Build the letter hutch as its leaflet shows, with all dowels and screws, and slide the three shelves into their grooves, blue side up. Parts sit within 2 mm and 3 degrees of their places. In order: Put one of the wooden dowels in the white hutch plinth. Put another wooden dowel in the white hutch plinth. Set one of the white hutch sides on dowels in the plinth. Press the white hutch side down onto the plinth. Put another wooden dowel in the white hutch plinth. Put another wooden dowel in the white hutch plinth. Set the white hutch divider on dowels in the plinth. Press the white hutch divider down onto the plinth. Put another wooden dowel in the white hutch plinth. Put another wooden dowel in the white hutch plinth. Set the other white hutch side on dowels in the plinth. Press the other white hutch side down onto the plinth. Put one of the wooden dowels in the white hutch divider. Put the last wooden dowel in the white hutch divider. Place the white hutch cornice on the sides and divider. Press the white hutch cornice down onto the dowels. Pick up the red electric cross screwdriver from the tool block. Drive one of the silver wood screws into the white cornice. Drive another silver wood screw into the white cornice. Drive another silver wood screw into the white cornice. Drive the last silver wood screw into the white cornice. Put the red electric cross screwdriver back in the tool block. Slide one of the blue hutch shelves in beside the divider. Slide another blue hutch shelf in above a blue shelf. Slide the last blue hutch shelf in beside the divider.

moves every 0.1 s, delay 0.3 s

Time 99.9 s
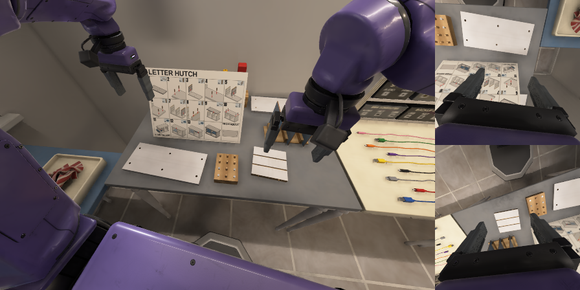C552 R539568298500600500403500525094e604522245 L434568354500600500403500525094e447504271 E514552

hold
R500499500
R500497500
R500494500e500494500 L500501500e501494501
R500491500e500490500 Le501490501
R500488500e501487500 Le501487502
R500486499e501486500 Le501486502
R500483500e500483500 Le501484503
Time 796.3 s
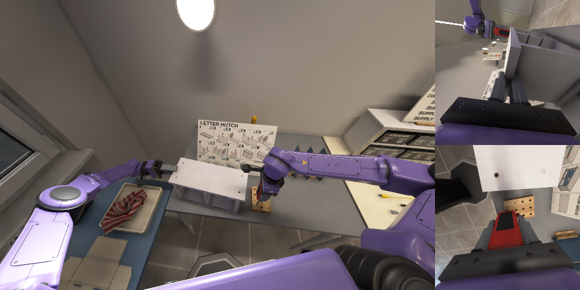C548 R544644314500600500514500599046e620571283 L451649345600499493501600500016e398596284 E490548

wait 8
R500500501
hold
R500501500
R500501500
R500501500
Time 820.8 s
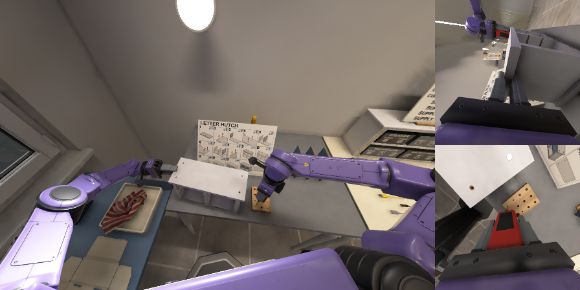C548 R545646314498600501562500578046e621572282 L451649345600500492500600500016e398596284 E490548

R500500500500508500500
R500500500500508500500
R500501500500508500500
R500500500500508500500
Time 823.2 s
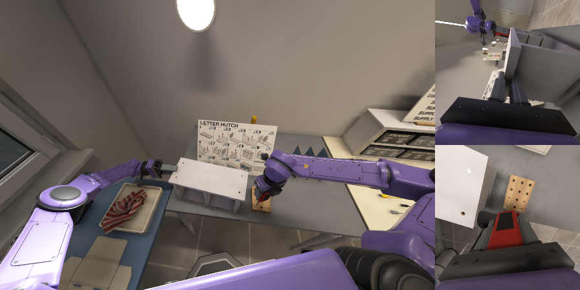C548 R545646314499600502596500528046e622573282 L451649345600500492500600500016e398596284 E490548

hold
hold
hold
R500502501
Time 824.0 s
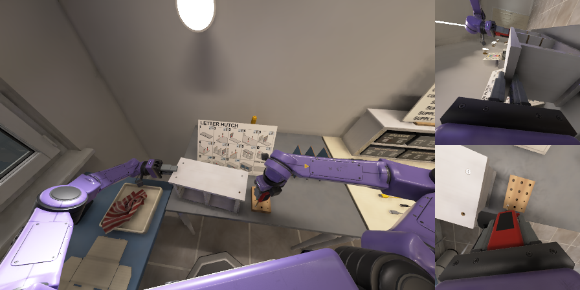C548 R545646314499600502596500528046e622573282 L451649345600499492501600500016e398596284 E490548

hold
hold
hold
R500502500
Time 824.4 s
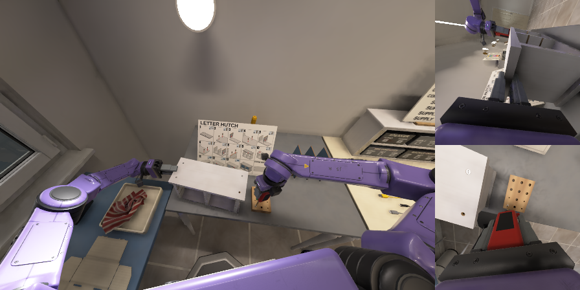C548 R545646314499600502596500528046e622573282 L451649345600500492500600500016e398596284 E490548

hold
hold
R500501500
hold
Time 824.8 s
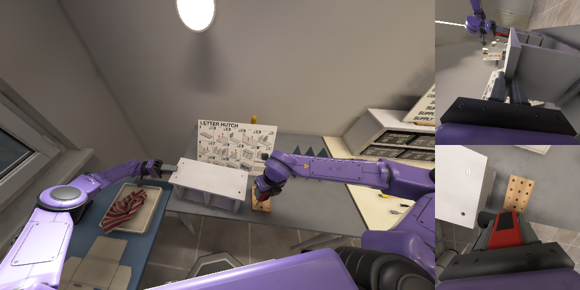C548 R545646314499600502596500528046e622573282 L451649345600500492500600500016e398596284 E490548

hold
hold
R500500501
hold
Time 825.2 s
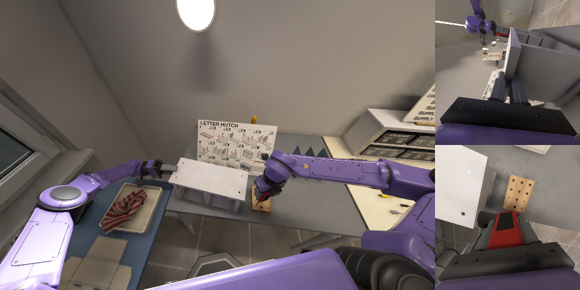C548 R545646314499600502596500528046e622573282 L451649345600500492500600500016e398596284 E490548

R500499501
R500499500
hold
hold
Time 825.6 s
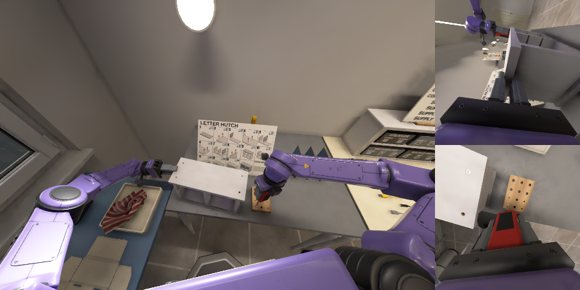C548 R545646314499600502596500528046e622573282 L451649345600500492500600500016e398596284 E490548

hold
hold
R500500500
hold
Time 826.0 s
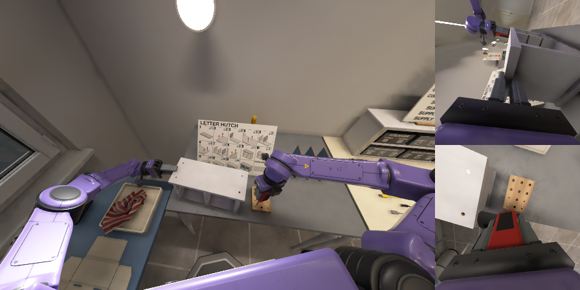C548 R545646314499600502596500528046e622573281 L451649345600500492500600500016e398596284 E490548

hold
hold
hold
hold
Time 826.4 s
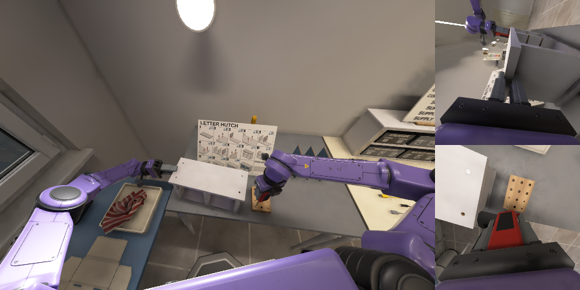C548 R545646314499600502596500528046e622573281 L451649345600499492501600500016e398596284 E490548

hold
hold
hold
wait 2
R500499500
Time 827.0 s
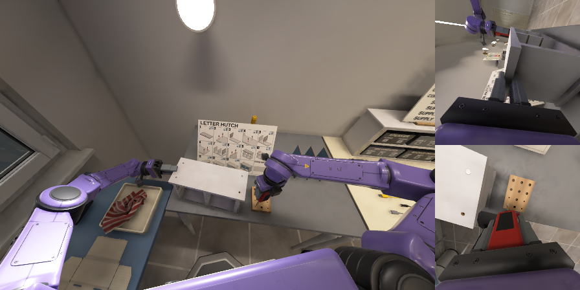C548 R545646314499600502596500528046e622573281 L451649345600499492501600500016e398596284 E490548

hold
hold
hold
hold
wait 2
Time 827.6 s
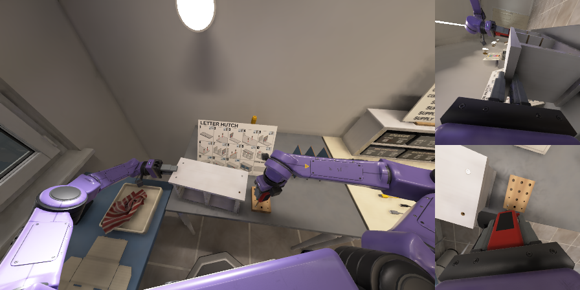C548 R545646314499600502596500528046e622573281 L451649345600499492501600500016e398596284 E490548

hold
R499498500
hold
hold
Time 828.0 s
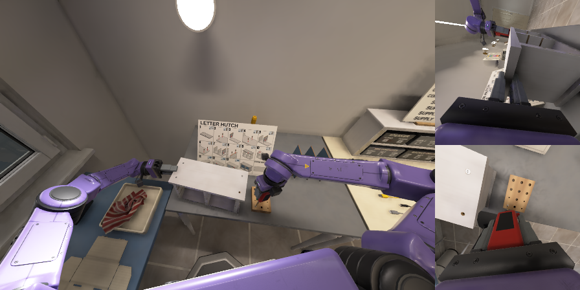C548 R545646314499600502596500528046e622573281 L451649345600499492501600500016e398596284 E490548

R500499500
hold
hold
hold
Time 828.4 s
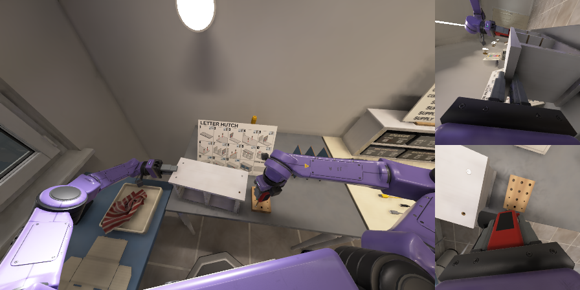C548 R545646314499600502596500528046e622573282 L451649345600499492501600500016e398596284 E490548

hold
hold
R501498500
hold
hold
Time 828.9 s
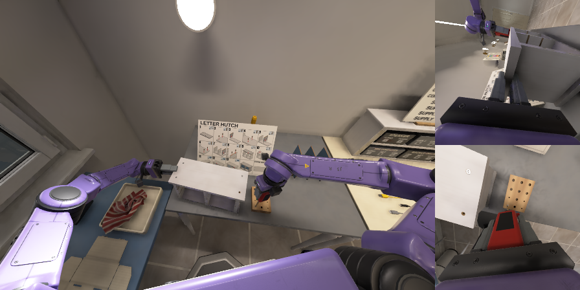C548 R545646314499600502596500528046e622573281 L451649345600499492501600500016e398596284 E490548

R500498499
R500497499
hold
R500497500
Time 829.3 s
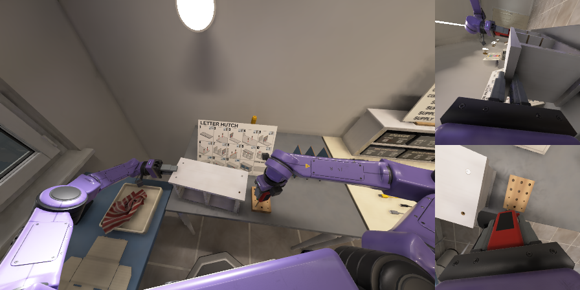C548 R546645313499600502596500528046e622573281 L451649345600499492501600500016e398596284 E490548

R499497500
R499496500
hold
R500497500
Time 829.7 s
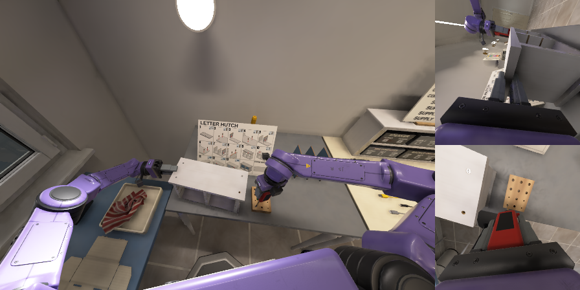C548 R546644313499600502596500527046e622573281 L451649345600499492501600500016e398596284 E490548

R501497501499500500500
hold
R500497501
R500496500
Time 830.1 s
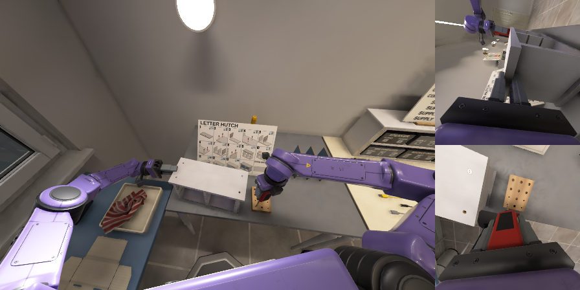C548 R546644313499600502596500528046e622573281 L451649345600499492501600500016e398596284 E490548

R500496500
R500497500
R498497500500500499500
R498497500
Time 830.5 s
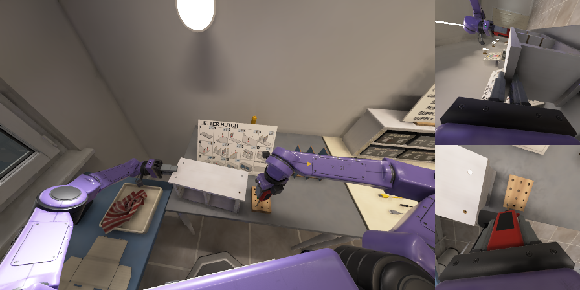C548 R546643313499600501596500528046e622572280 L451649345600499492501600500016e398596284 E490548

R499496500
hold
R501497500
R500497500
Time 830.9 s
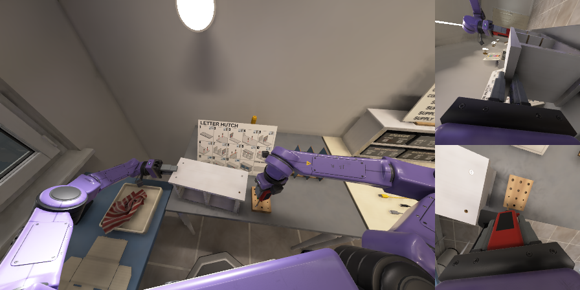C548 R545642313500600501596499528046e622572281 L451649345600499492501600500016e398596284 E490548

R500496500
hold
R500497499
hold
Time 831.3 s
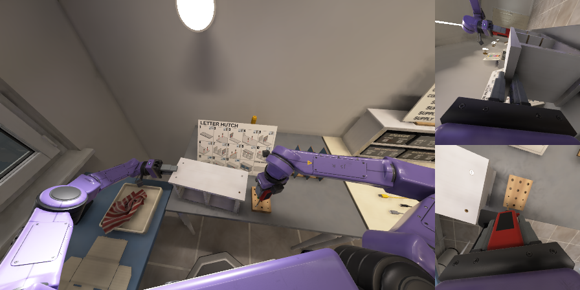C548 R546641313500600501596500527046e622572281 L451649345600499492501600500016e398596284 E490548

R500498500
hold
hold
hold
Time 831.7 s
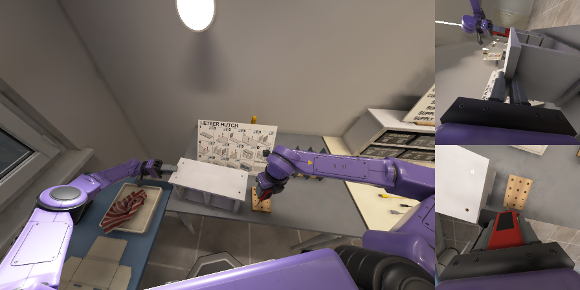C548 R546640313500600501596500527046e622572281 L451649345600499492501600500016e398596284 E490548

hold
hold
hold
hold
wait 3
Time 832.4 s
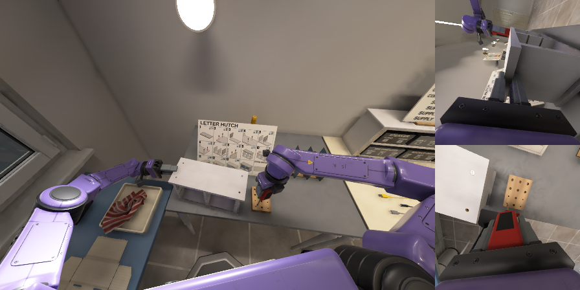C548 R546640313500600501596500528046e622572281 L451649345600499492501600500016e398596284 E490548

hold
hold
hold
hold
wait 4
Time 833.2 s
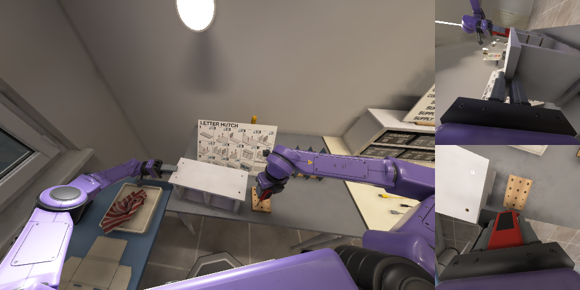C548 R546640313500600501596500528046e622572281 L451649345600499492501600500016e398596284 E490548

hold
hold
hold
hold
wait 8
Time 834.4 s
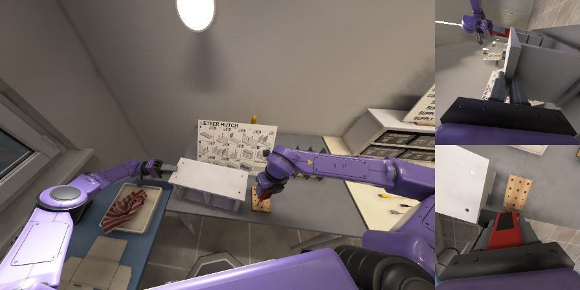C548 R546640313500600501596500528046e622572281 L451649345600499492501600500016e398596284 E490548

hold
hold
hold
R498495500
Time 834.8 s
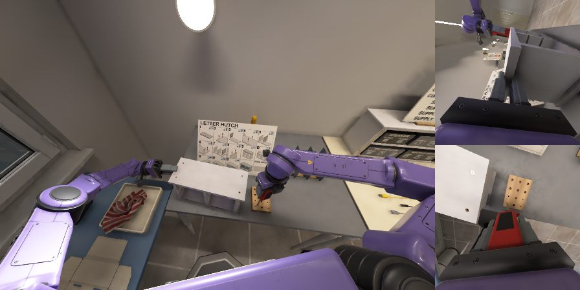C548 R546640313500600501596500528046e622572281 L451649345600499492501600500016e398596284 E490548

R497490500
R497481500500499500500
R497474500500496500500
R498470499500492500500
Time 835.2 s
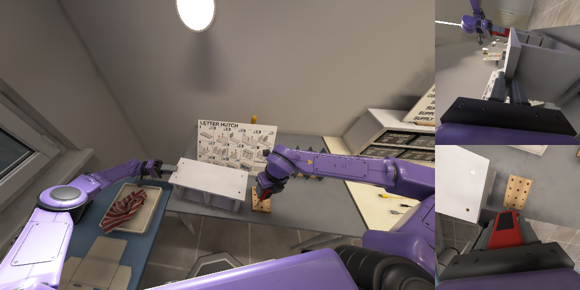C548 R545639313500600501596500527046e622571281 L451649345600499492501600500016e398596284 E490548

R497471500500488500500
R497472502499486500500
R497473503499485500500
R497473502499484500500
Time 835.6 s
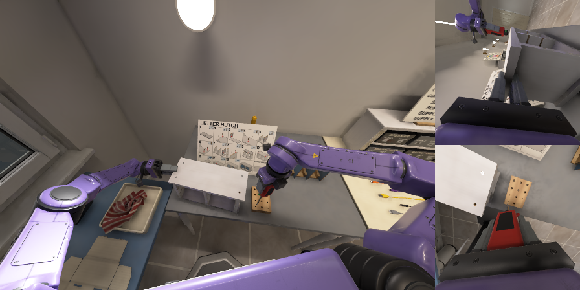C548 R544629313500600501593500536046e622569280 L451649345600499492501600500016e398596284 E490548

R497473501500484500500
R496472501500485500500
R495472501500485499500
R495471500500485499500
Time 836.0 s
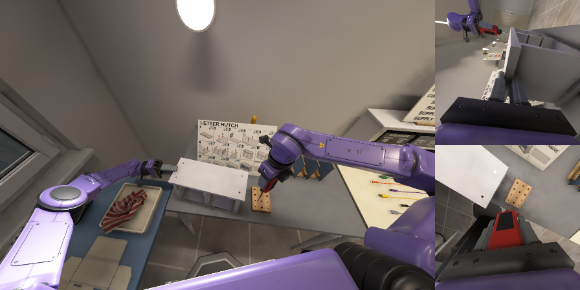C548 R543619314500600501584500554046e621565281 L451649345600499492501600500016e398596284 E490548

R497471501500484500500
R497471503499485500500
R497472503499485500500
R497474501500485500500
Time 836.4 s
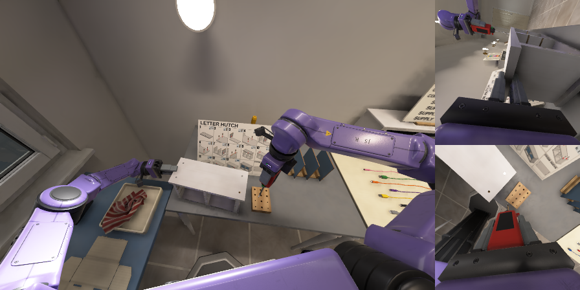C548 R542609314500600501572499570046e619561283 L451649345600499492501600500016e398596284 E490548

R494477500500484500500
R490485502500484500500
R486493503499485500500
R483498503500485500500
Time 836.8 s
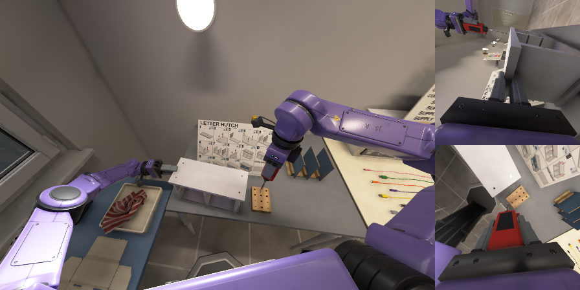C548 R541600315500600500559500581046e618558283 L451649345600499492501600500016e398596284 E490548

R483499502500485500500
R482499502500485500500
R483499502500485500500
R482499501500484500500
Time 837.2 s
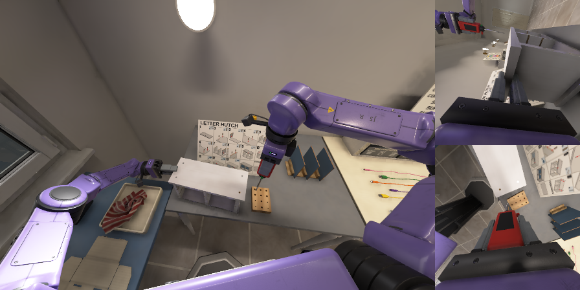C548 R535598316500600500539500592046e613553288 L451649345600499492501600500016e398596284 E490548

R483500502500485501500e488498513
R481506502500489501500e486500515
R479512503500494500500
R481513502
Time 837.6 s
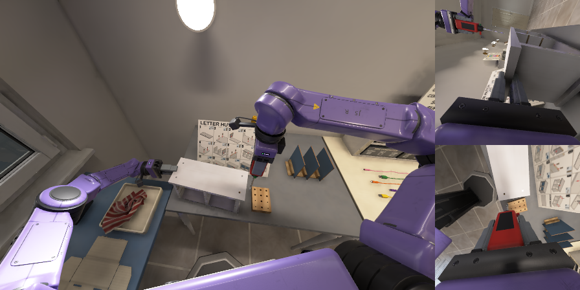C548 R528598316500600500520500598046e608550293 L451649345600500492500600500016e398596284 E490548

R486509501
R493504500
hold
hold
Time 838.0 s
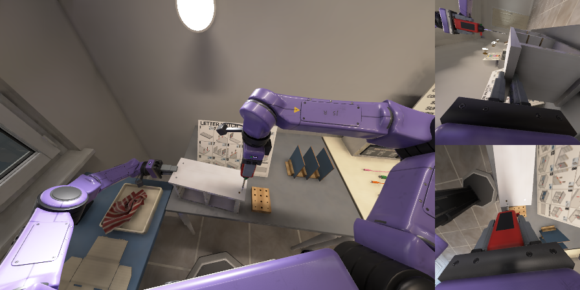C548 R522602317501600500515500599046e603551298 L451650345600500492500600500016e398596284 E490548

hold
R499501499
R499501498
R499501498
hold
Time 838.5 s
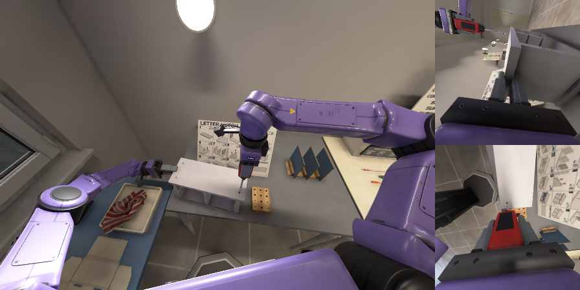C548 R521603317500600500515500599046e603551299 L451650345600500492500600500016e398596284 E490548

hold
R500499500
hold
hold
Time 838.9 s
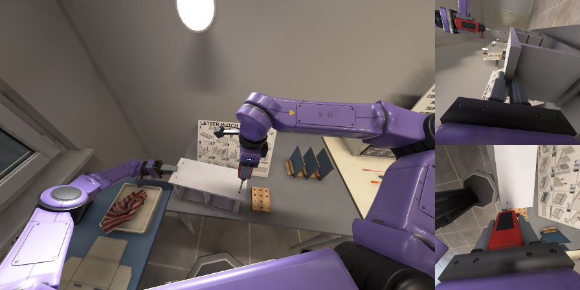C548 R521603316500600500515500599046e602551299 L451650345600499492501600500016e398596284 E490548

hold
hold
hold
hold
hold
hold
R500498500
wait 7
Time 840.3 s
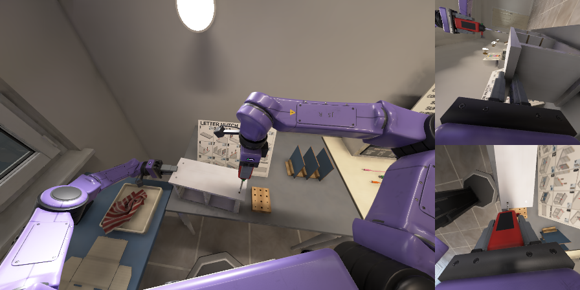C548 R521603316500600500515500599046e603551299 L451650345600499492501600500016e398596284 E490548

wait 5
R500500500
hold
R500501500
hold
R499501500
R499501500
R500501500
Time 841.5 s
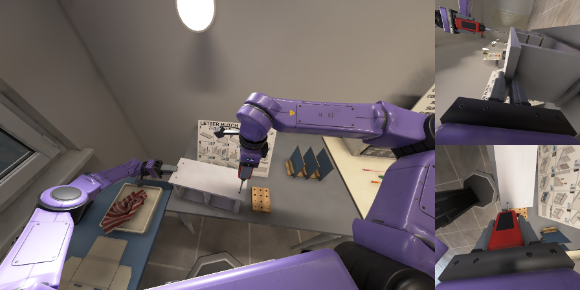C548 R521604316500600500515500599046e603551299 L451650345600499492500600500016e398596284 E490548

R500501500
R500501500
hold
R500501500
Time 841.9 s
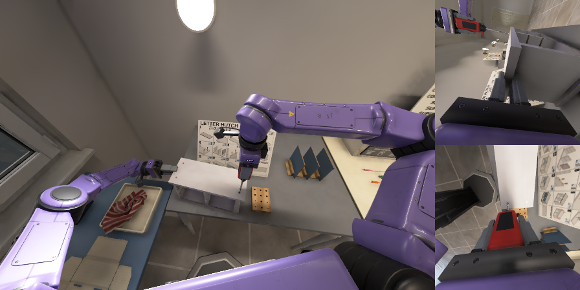C548 R521604316500600500515500599046e603551299 L451650345600499492501600500016e398596284 E490548

hold
R500501500
hold
R499501500
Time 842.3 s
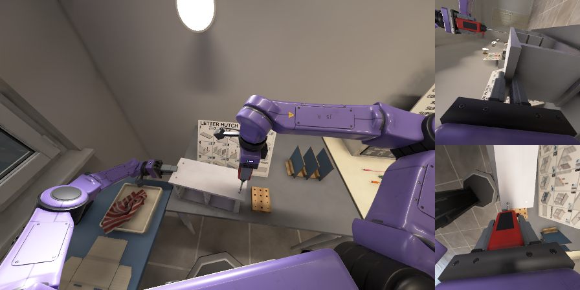C548 R521605316501600500515500599046e603552299 L451650345600499492501600500016e398596284 E490548

hold
R500501500
R500501500
R500501500
